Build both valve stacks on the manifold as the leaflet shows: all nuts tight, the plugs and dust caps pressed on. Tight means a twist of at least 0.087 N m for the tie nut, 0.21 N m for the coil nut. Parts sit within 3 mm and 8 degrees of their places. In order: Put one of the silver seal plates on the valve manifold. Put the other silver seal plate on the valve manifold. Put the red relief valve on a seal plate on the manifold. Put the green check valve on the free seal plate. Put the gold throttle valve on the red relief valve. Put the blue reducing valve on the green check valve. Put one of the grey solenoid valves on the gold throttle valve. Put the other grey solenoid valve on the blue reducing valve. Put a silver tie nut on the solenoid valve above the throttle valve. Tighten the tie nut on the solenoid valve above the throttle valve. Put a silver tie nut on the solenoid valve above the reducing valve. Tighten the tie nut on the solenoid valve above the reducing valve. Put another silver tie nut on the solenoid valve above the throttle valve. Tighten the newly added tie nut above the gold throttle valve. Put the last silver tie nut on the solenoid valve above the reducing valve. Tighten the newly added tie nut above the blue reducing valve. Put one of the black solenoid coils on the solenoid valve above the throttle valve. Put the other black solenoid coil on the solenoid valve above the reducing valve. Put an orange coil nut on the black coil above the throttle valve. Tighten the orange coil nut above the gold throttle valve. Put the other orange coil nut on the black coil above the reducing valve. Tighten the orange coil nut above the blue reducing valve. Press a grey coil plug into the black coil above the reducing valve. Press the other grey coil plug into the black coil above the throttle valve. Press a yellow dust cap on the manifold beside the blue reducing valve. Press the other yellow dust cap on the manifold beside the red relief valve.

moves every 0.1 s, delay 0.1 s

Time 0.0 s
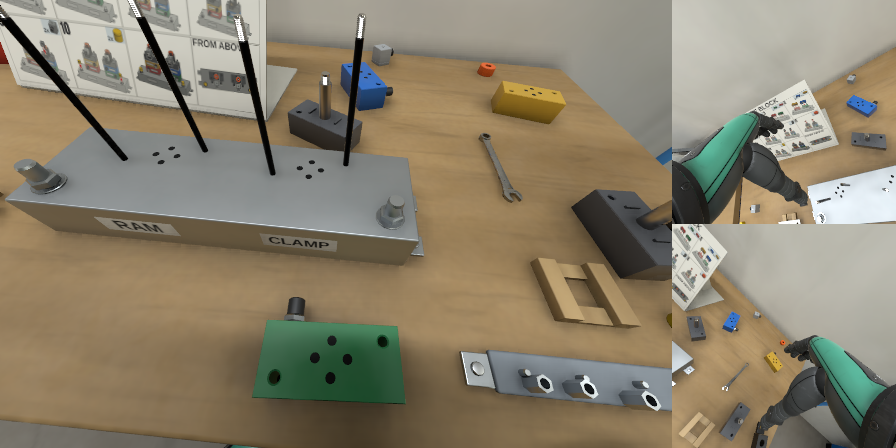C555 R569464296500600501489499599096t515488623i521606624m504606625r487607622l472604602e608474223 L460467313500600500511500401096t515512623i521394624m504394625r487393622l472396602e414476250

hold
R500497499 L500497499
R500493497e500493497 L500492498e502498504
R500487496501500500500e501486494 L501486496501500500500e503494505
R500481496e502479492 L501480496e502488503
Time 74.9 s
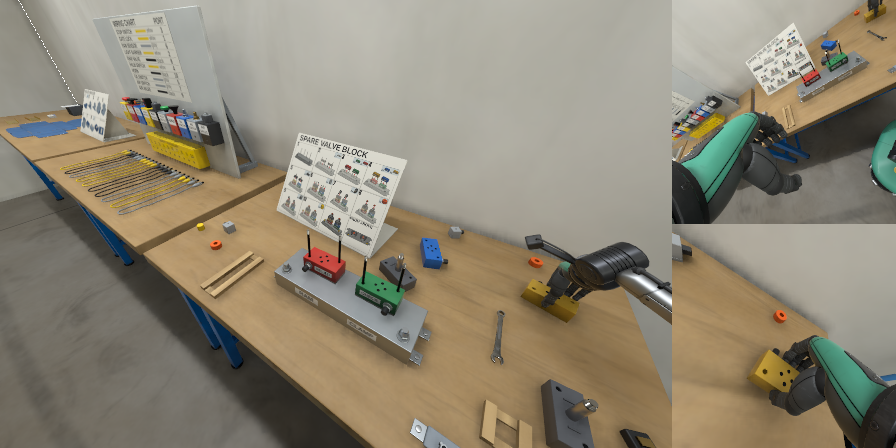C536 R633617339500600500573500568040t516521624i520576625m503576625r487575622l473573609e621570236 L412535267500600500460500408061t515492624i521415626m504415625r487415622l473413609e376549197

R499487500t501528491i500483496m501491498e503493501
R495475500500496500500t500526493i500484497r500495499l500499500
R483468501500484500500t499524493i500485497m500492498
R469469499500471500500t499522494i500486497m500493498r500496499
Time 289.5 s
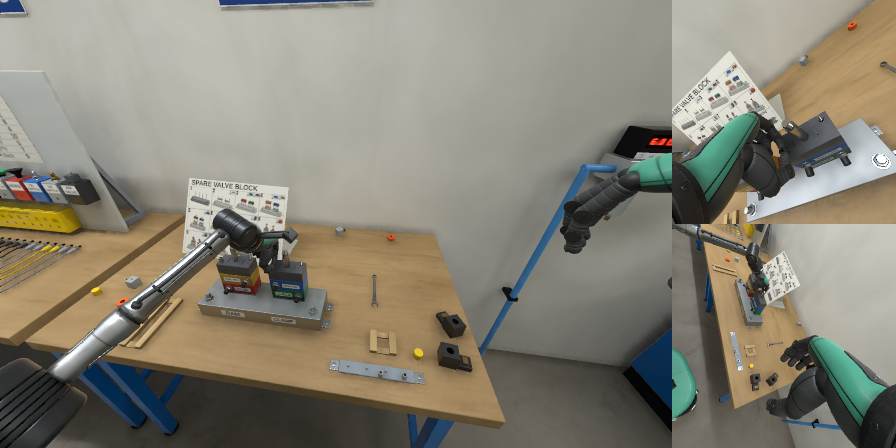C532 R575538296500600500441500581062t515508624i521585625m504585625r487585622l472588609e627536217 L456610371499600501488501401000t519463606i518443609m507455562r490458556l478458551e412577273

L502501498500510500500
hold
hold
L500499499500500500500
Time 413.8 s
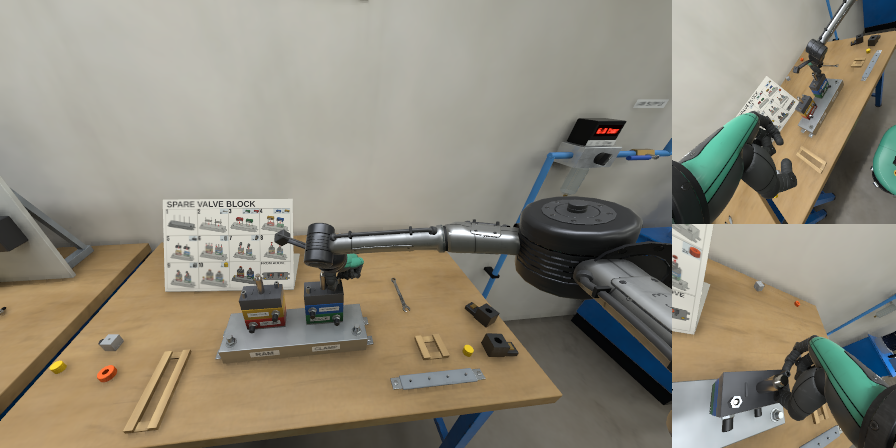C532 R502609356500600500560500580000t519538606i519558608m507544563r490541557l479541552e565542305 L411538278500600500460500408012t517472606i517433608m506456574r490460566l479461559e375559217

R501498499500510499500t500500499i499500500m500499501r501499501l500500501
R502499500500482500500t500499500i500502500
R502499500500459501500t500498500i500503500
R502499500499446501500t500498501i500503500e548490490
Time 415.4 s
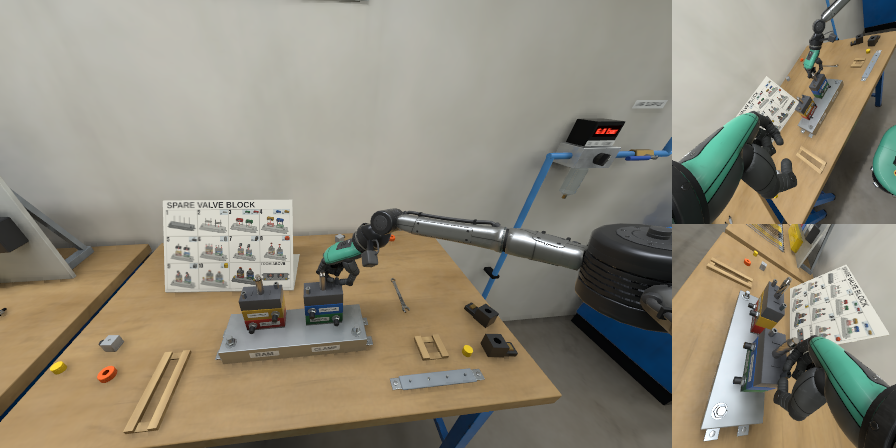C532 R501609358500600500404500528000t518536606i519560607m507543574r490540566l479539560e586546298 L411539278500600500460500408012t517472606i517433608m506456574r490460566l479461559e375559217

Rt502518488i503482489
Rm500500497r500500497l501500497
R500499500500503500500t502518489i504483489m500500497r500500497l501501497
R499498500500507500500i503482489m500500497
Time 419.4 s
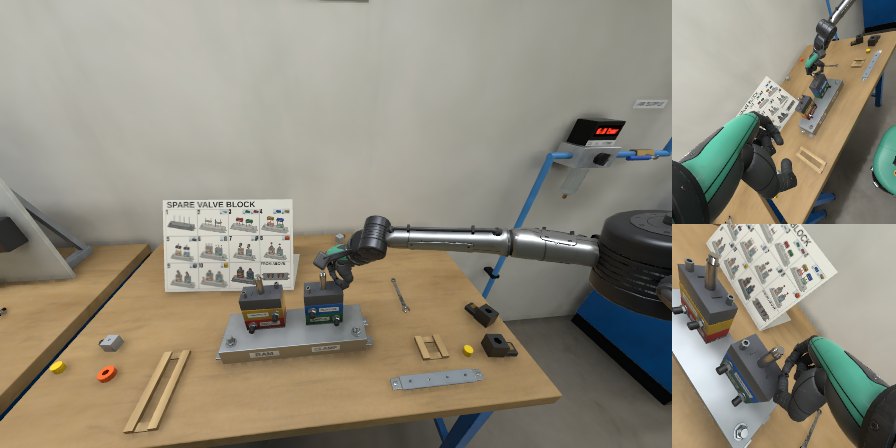C532 R502609358500600500465500594000t518536606i520557608m506543566r491540559l479539553e587542298 L411539278500600500460500408012t517472606i517433608m506456574r490460566l479461559e375559217

R499501497500547499500t500508496i501489494m500501498l500501499
R499500497500547499500i497490494r499501499l500501499
R499500498500547499500m500501499r500501499e462504511
R499500498500546499500t502507496m500501499l500501499
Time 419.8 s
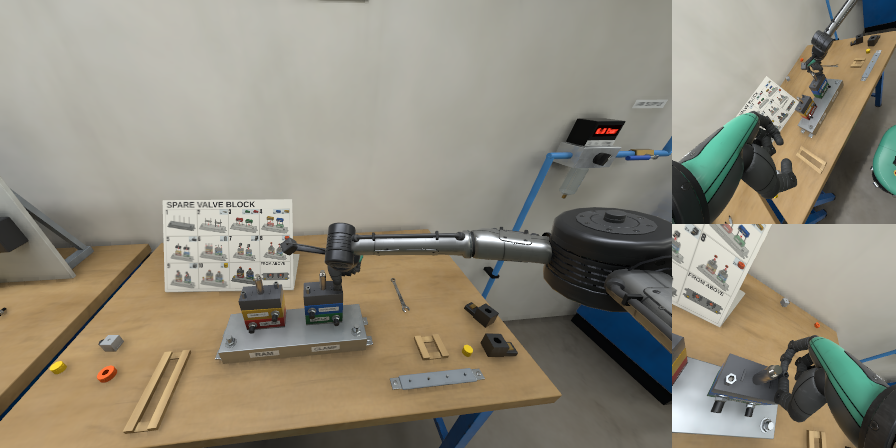C532 R502609357499600500530500595000t517536606i519557608m506544564r490541557l479540552e574543303 L411539278500600500460500408012t517472606i517433608m506456574r490460566l479461559e375559217

R500500498500546499500t501506497i501491495r500501499
R499500498500532499500t500503498i501496498
R499500498500510499500t499500500i501500500m500499501r500499500l500499501
R500500499500483500500t499499500i500501500r500499501e514493499
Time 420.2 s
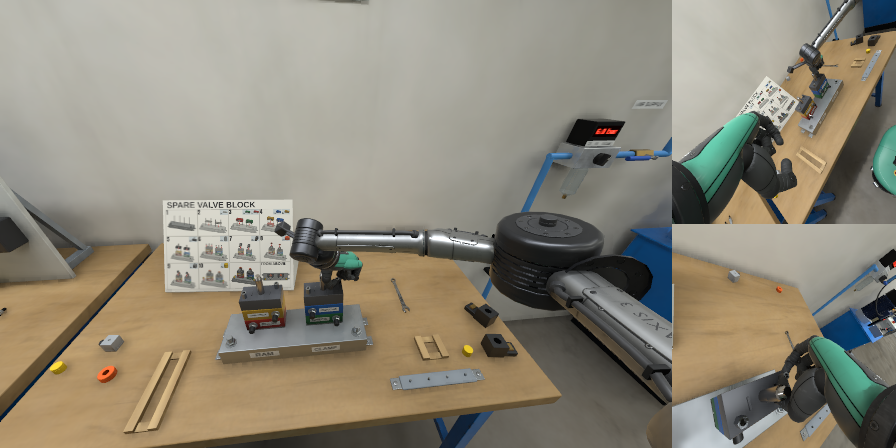C532 R502609357500600500567500574000t518535606i519557608m506545563r490541557l478541551e563546305 L411539278500600500460500408012t517472606i517433608m506456574r490460566l479461559e375559217

R501500500500460500500t500498500i501502500
R501500500500447500500t500497501i501502500
R501500500499443501500t500496500i500504500e547492487
R500500501499442501500t500494500i499508499m500500504r500500502l500500502
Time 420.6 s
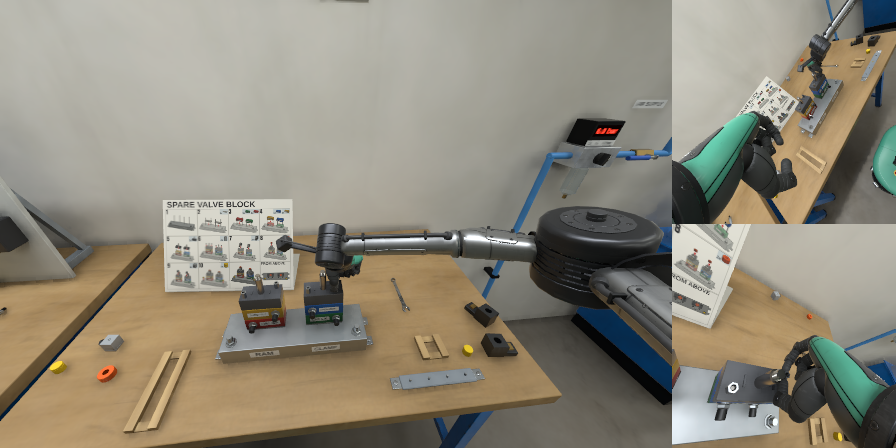C532 R502609357501600499507501600005t517532606i520560608m506544564r490541558l478540552e578542302 L411538278500600500460500408012t517472606i517433608m506456574r490460566l479461559e374559217

R500499501500442501500t500499500i498502499m500500510r500499506l501499507
R500500501500448501500t500504501i499495500r500500508e523492490
R500499502500456502500t500505500i499495500m500500506
R500498503500461502500t500504500i500495500
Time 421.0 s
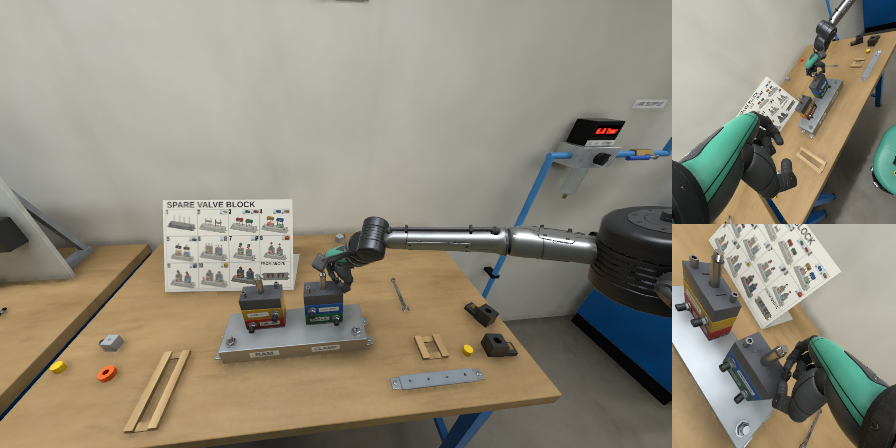C532 R502609357501600500437501578004t517533607i518560608m506543573r490540565l479539559e588540298 L411538278500600500460500408012t517472606i517433608m506456574r490460566l479461559e374559217

R500499503500462502500t500503500i500500499
R499499502500462501500t500501500
R498499501500466501500t500499500i500499500e492523502
Rt501505496i502491496m500500499r500500499l500500499
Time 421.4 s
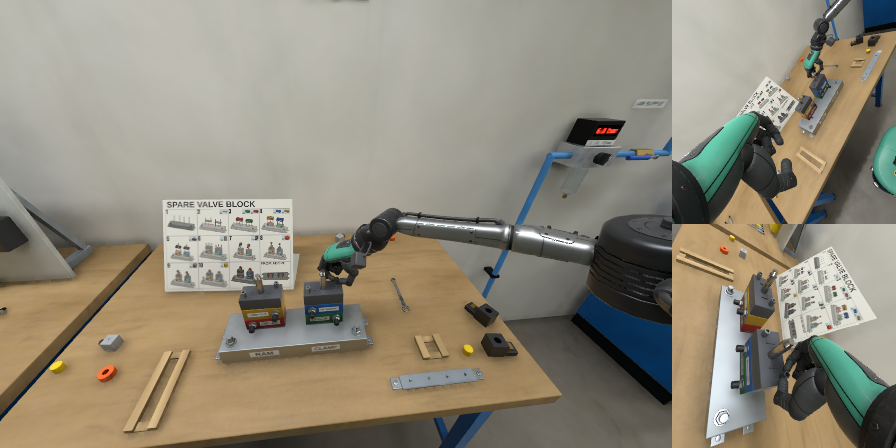C532 R501609358501600500407500536002t517534607i518560608m506543574r490540566l479539559e587546298 L411538278500600500460500408012t517472606i517433608m506456574r490460566l479461559e374559217

R500500500499501501500t502513492i503485492m500500497r500500497l500500497
R501500500500520500500t503518488i504482488l501500497
R502500499500532500500t502516490i503484490m500500497r500500497
R502500498500538500500t501517490i503483490m500500497r500500497l501501497
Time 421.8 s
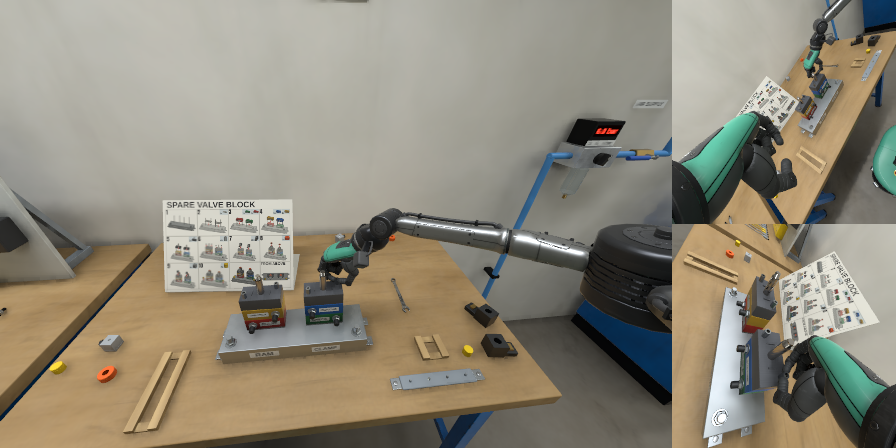C532 R502609358500600500416500554000t518536605i519557607m506543571r490540563l479539557e589544297 L411539278500600500460500408012t517472606i517433608m506456574r490460566l479461559e375559217

R501500497500539499500t501516491i503484490m500500497
R501500497500540499500t501515492i503485491m500500497r500500497
R501500497500543500500t501513492i502486491m500500497r500500497l500500498
R500500497500545500500t501511493i502487492m500500497l500500498e481500509
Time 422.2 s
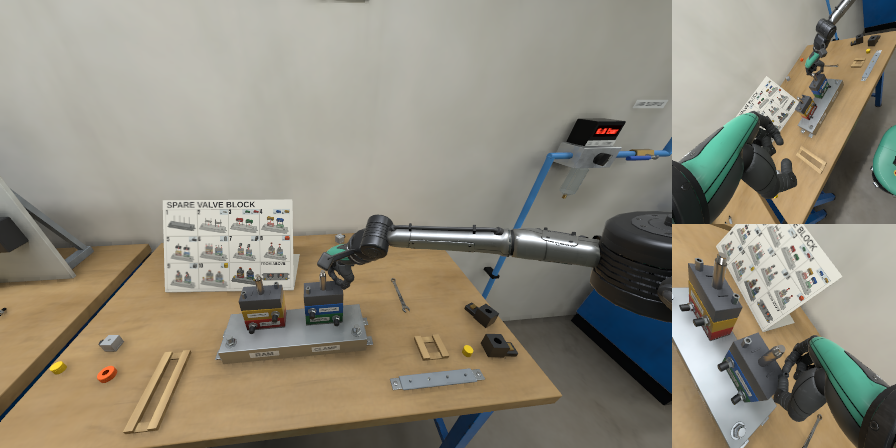C532 R502609358500600500459500591000t518537606i519557608m506543567r490540559l479540554e587542298 L411539278500600500460500408012t517472606i517433608m506456574r490460566l479461559e375559217

R500500497500546499500t501510494i502488493m500500497r500501498
R499500497500547499500t501509494l500501499
R499500498500547499500t500509495i501489494m500501498r499501498l500501499e462504512
R499500498501547499500r499501499
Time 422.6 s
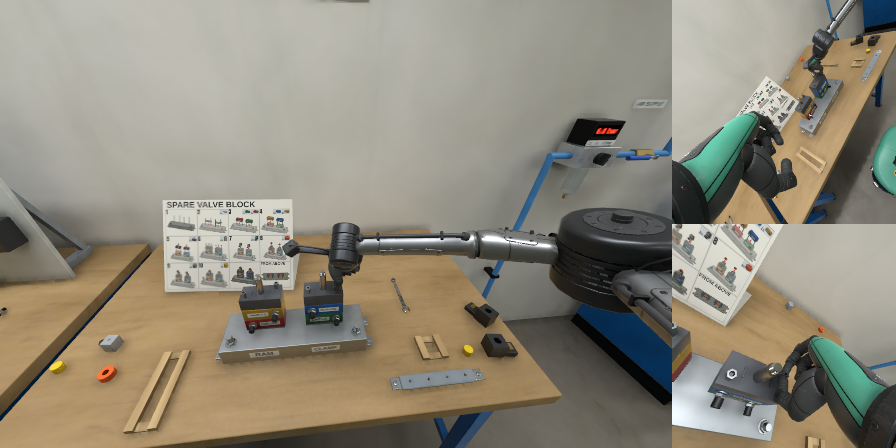C532 R502609357499600499524501597000t518536606i518557608m506544564r490541557l479541552e575543302 L411539278500600500460500408012t517472606i517433608m506456574r490460566l479461559e375559217

R499500498501547499500t500509495m500501499r499501499l500501499
R499500498500539499500t500505497i501493496r500501500e463507506
R499499499500519499500t500501499i500499499r501500500l500500501
R500500499500494500500t500499500i500501500m500499501l500499501
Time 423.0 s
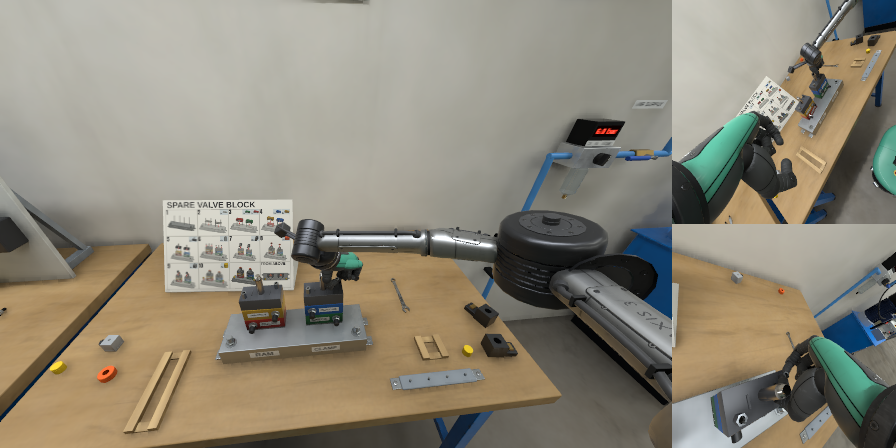C532 R502609356500600500568500573000t518536606i518557608m506545563r490542557l478542551e562545305 L411539278500600500460500408012t517472606i517433608m506456574r490460566l479461559e375559217

R500500500500468500500t500498500i500502500r500499500
R501500501499451500500t500497500i500502500e542491492
R501499501499444500500t500497501i499502500
R501500501499443501500t500494501i499507499m500500503r500499502l501500502e545493486
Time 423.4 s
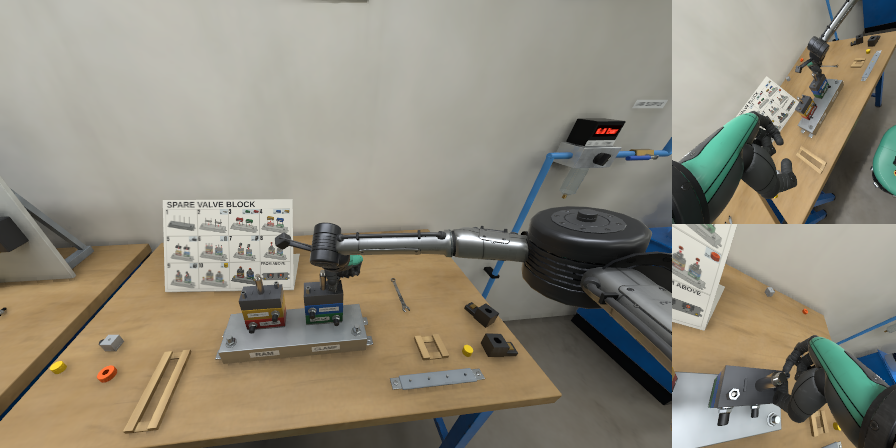C532 R502609357501600499515501599004t518533606i518560608m506544564r490541557l478541552e576543302 L411539278500600500460501408012t517472606i517433608m506456574r490460566l479461559e375559217

R500500501500442502500i499506500m500500506r500500504l501498503
R500500501500445502500t500505500i501495500m500500510r500499509l501499507e528492488
R500499501500452501500t500505500i501496501l500499506
R500498502500459501500i501495500
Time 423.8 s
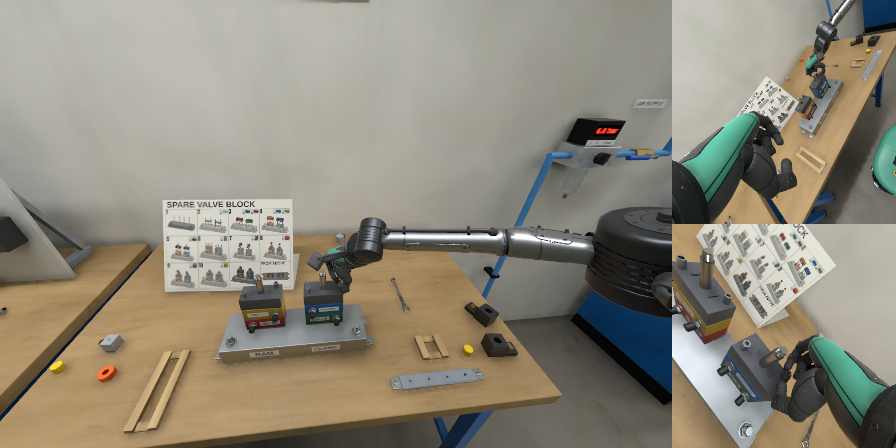C532 R502609357501600500442501581003t518534607i518560608m506543573r490540565l479539558e588540298 L411539278500600500460501408012t517472606i517433608m506456574r490460566l479461559e374559217

R500499502500462502500t500502500i500499500
R499499503500462502500
R499499502500462501500
R498500501500472501500t500502497i501494497m500500499r500500499l500500499e492521502
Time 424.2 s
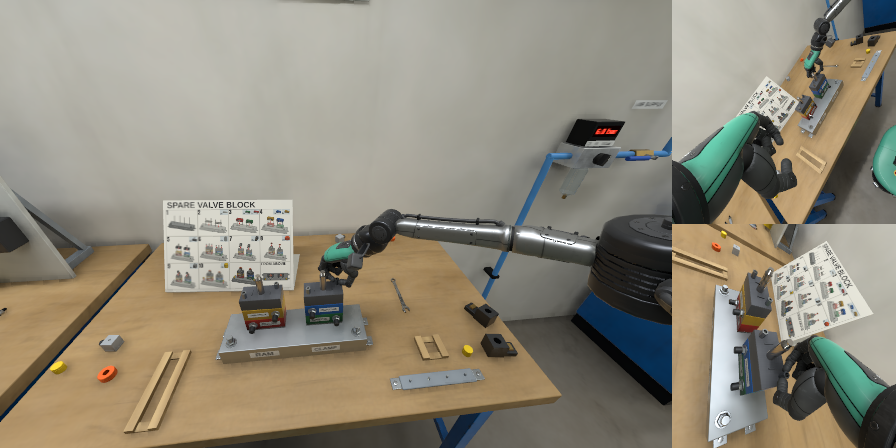C532 R501609358501600500408501539002t518535607i518560608m506543574r490540566l479539560e587545298 L411539278500600500460500408012t517472606i517433608m506456574r490460566l479461559e375560217

R499500500t501510493i502488493m500500497r500500497l501500498
Rt502517488i504483488l501500497
Rm500500497r500500497
Rt502517490i504483490m500500497r500500497l501500497
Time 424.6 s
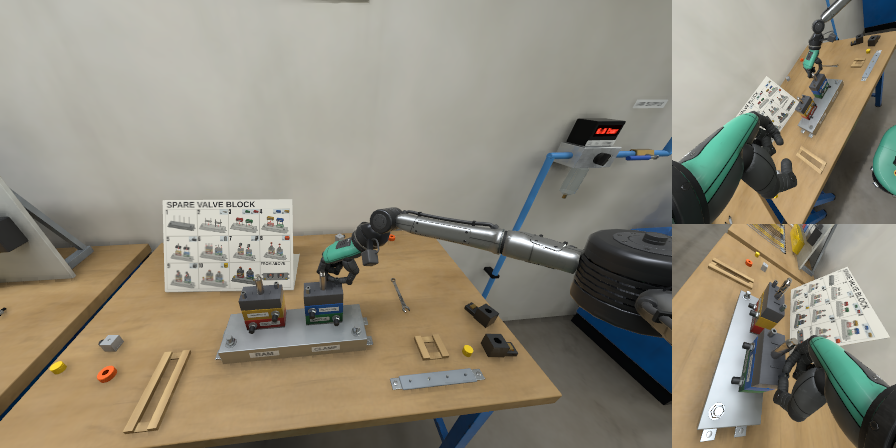C532 R501609358500600500404500528000t518536605i519557607m506544571r490540563l479539557e586548298 L411539278500600500460500408012t517472606i517433608m506456574r490460566l479461559e375559217

Rt502516491m500500497r500500497
Ri503484490m500500497r500500497l500500498
R500499499t501514492i503485491m500500497r500500497l500500498
Rt501512493i503487492m500500497l500500498
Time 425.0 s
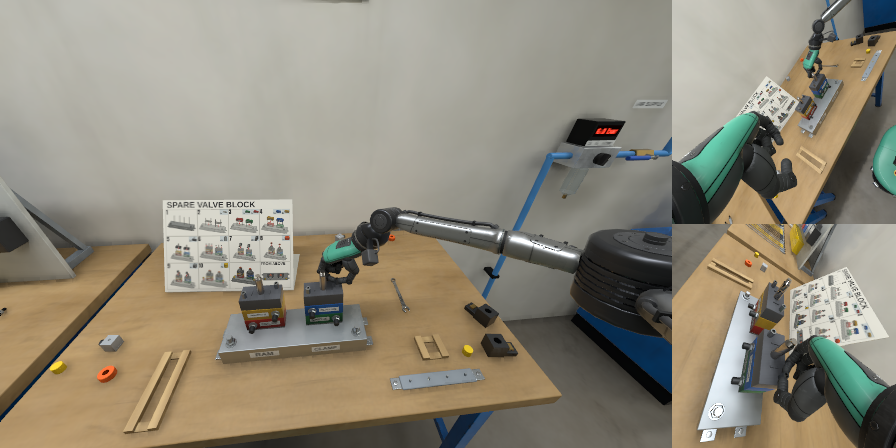C532 R501609358500600500404500529000t518536606i519557608m506544568r491540560l479539554e586548298 L411539278500600500460500408012t517472606i517433608m506456574r490460566l479461559e375559217

Rt501510494i502489493m500500497r500501498l500501498
Rt500509495i502490494m500500497
Rt500508495i502491494m500501498r499501499l500501499
Rt500507496i500491495m500501498r499501499l500501499
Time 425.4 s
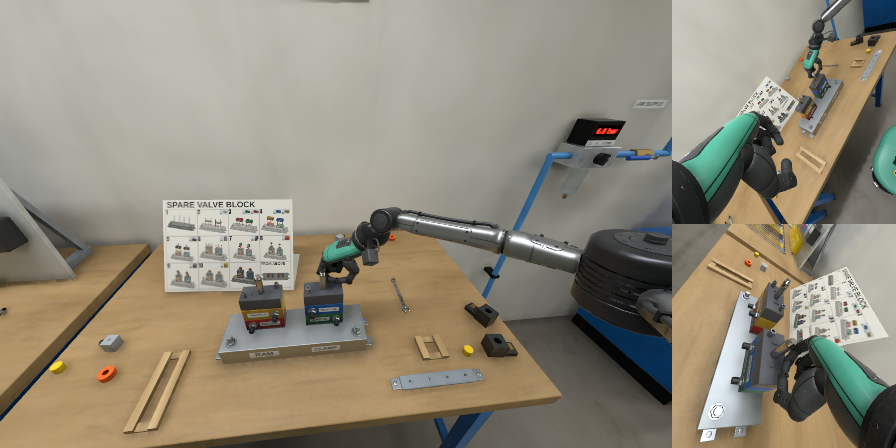C532 R501609358500600500404500529000t518536606i520557608m506544564r490540558l479540552e587548298 L411539278500600500460500408012t517472606i517433608m506456574r490460566l479461559e375559217

R500500498499504500500m500501499
R501500498499511500500r500501499l500501499
R501500498500523499500i501492495r500501499l500501499
R502500497500533499500
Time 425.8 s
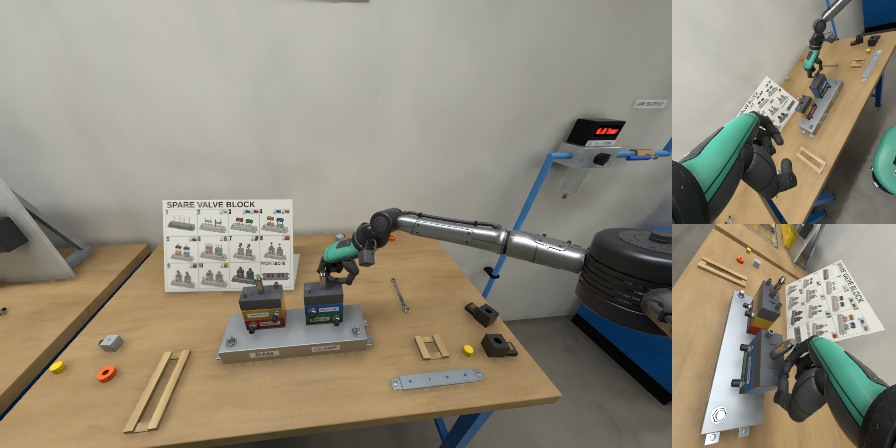C532 R501609358500600500410500544000t518536606i519557608m506545563r490541557l478541551e588546297 L411539278500600500460500408012t517472606i517433608m506456574r490460566l479461559e375559217

R502500496500538499500e507492497
R502500496500540499500i502491494r500502499e502499499
R501500497500543500500t501508496i502489494
R501500497500545500500i502488493
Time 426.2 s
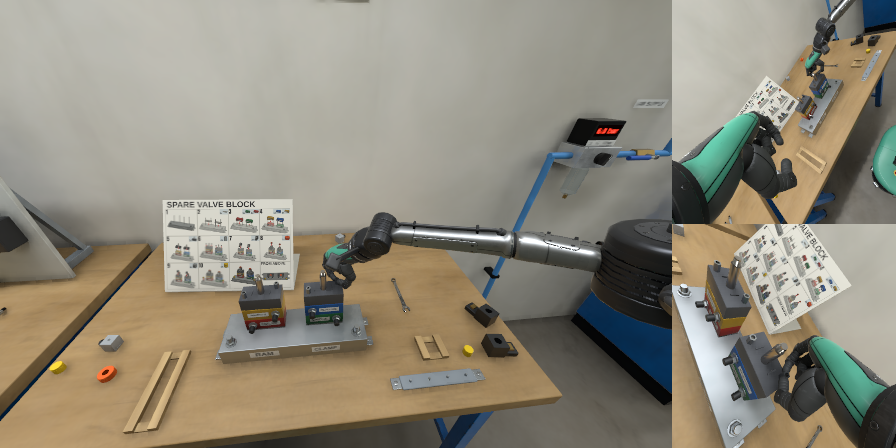C532 R502609357500600499448501586000t518537606i519558608m506545563r490543556l478542551e589544297 L411539278500600500460500408012t517472606i517433608m506456574r490460566l479461559e375559216

R500500496501546500500
R500500497501547499500e474503511
R500499497500547499500
R500499497500547499500
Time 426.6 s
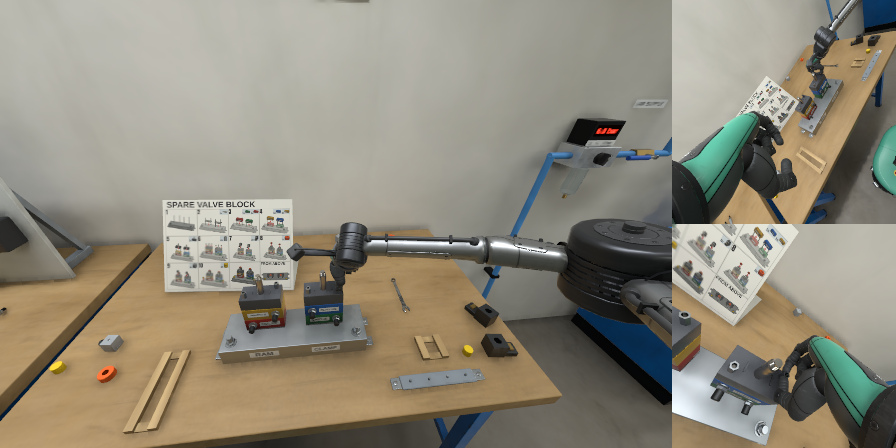C532 R502609357499600499512501599000t518537606i518558608m506545563r490543555l478542551e579546301 L411539278500600500460500408012t517472606i517433608m506456574r490460566l479461559e375559217

R500499497500547499500e460502510
R500499497501546499500
R500499497501533499500t500504498i501494497e469501505
R500499497500512499500t500500499i500501500
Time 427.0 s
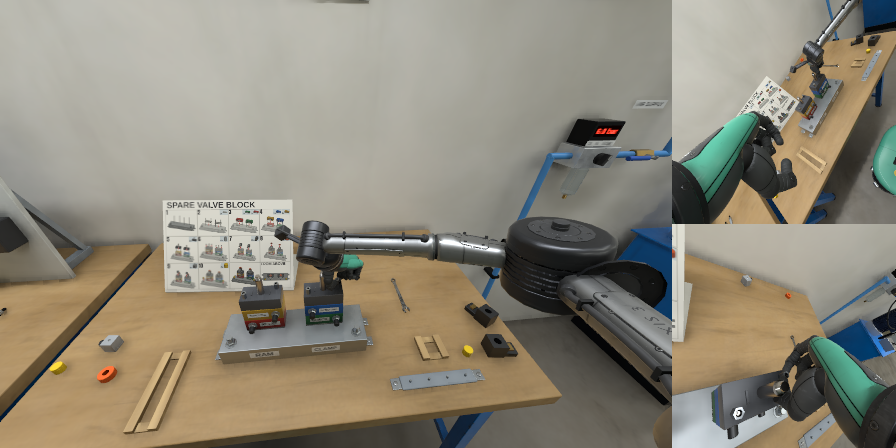C532 R502609356499600500566500575000t519537606i519557608m506545563r490543555l478542551e564548304 L411539278500600500460500408012t517472606i517433608m506456574r490460566l479461559e375559217

R500499498500486500500t500499500
R501499500500462500500t500498500i500502500
R501500500499447500500t500497500i500502499e545490491
R501500500499443501500t500496501i500503500
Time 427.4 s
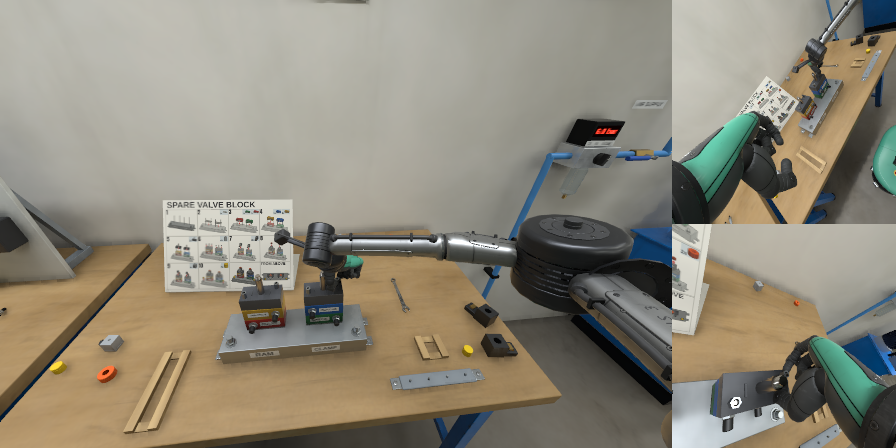C532 R502609357500600499528500596003t519535606i518561608m506545563r490543555l478542551e574545303 L411539278500600500460500408012t517472606i517433608m506456574r490460566l479461559e375559217

R500500501499443501500t499494501i499506499m500499505r500499502l500499501
R499499501500444501500i499506499m500498507r500498506l501498505e534495486
R499499501500448502500t499505500i499500500m500499511r500497510l501497509e523490490
R500499502500454502500t500505500i500500501
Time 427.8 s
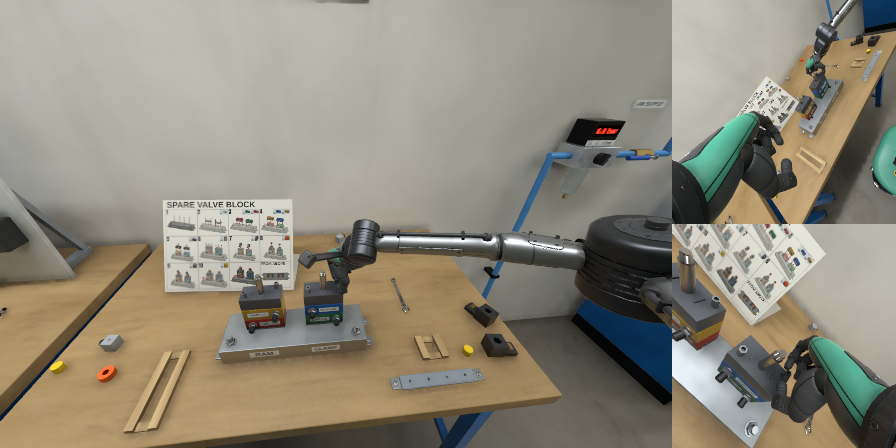C532 R502609357501600499452502588009t518530607i517566607m506543570r490541561l479539555e587542298 L411539278500600500460501408012t517472606i517433608m506456574r490460566l479461559e375559217

R501499503500459502500i500501501
R500499503500461502500t500502500i500502500
R499499502500461501500t500501500
R498499501500464501500
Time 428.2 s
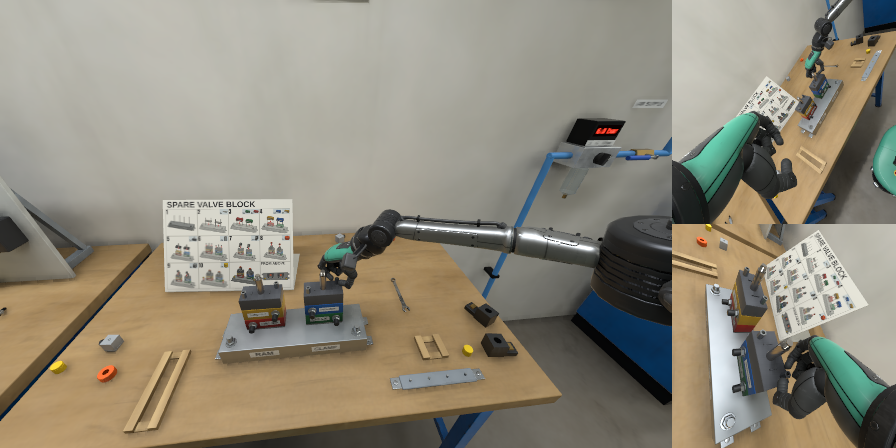C532 R502609357501600499412501547005t518535607i517567608m506543575r490540566l479539560e588544297 L411538278500600500460500408012t517472606i517433608m506456574r490460566l479461559e374559217

R499499501500477501500t500499500
R500500501500491501500t500501498i500495498m500500499r500500499l500501499
Rt501509494i502488495m500500497r500500497l500500498
R500500499t502516490i503483491l501500497
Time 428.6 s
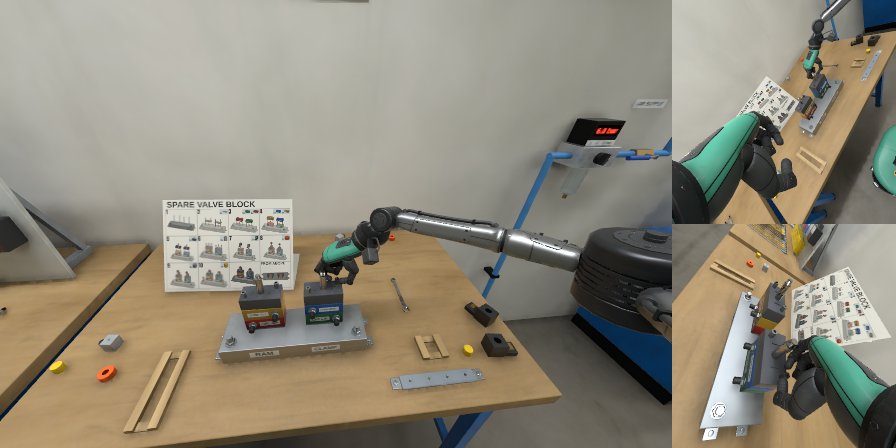C532 R501609358500600499404500528002t518536605i518562606m507543573r490540565l479539559e586548298 L411538278500600500460500408012t517472606i517433608m506456574r490460566l479461559e375559217

Rt502516490i503485492m500500497r500500497l501501497
Rt502517490i502486493m500500497r500500497l501501497
R499499500500499500500t502511494i502491496m500500498r500500499l500500499
R498499500501498500500t500502499i499498499m500500501r500500501l500499501
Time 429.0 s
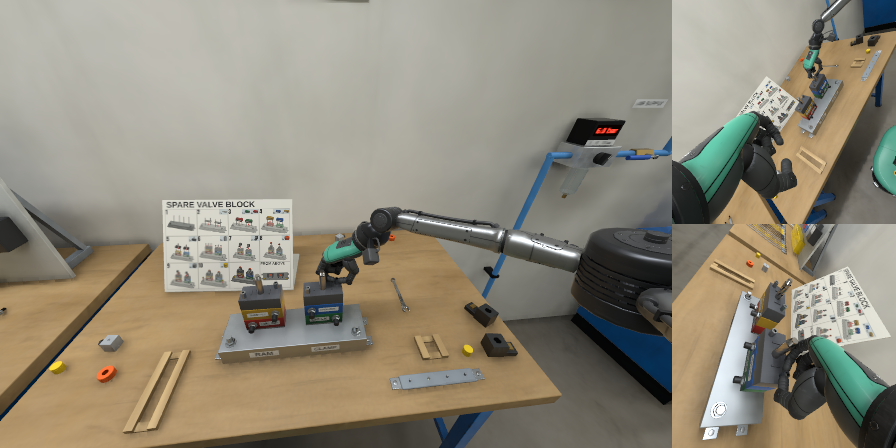C532 R501609358500600499404500527000t518538606i523558606m507544570r490540561l479540555e586548298 L411538278500600500460500408012t517472606i517433608m506456574r490460566l479461559e374559217

R498500500501497500500t500498501i496501499r500500502
Rt500498500i498502499m500500502
R499500501t500498499i499503500l500500501
Rt500499500i499502503m500500503r500500503l500500503
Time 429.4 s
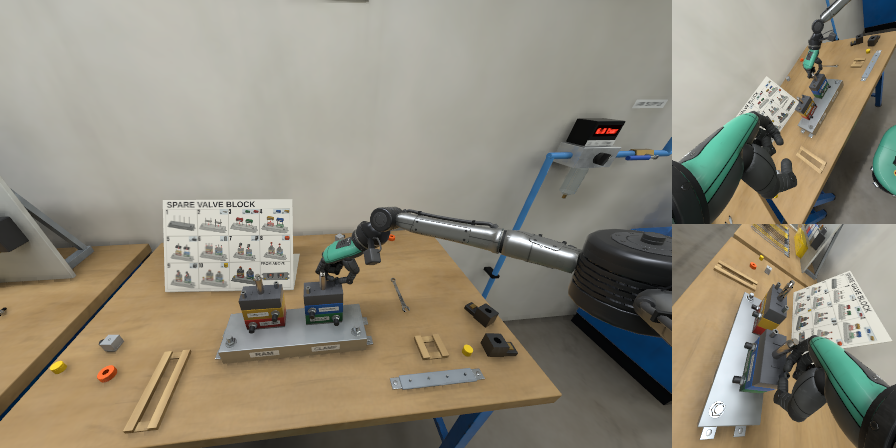C532 R501609358500600500403500525002t518535606i519560605m507543572r490540563l479539557e586548298 L411538278500600500460500408012t517472606i517433608m506456574r490460566l479461559e374559217

Ri500499503
Rt500500501
Ri500496500
Ri500495500
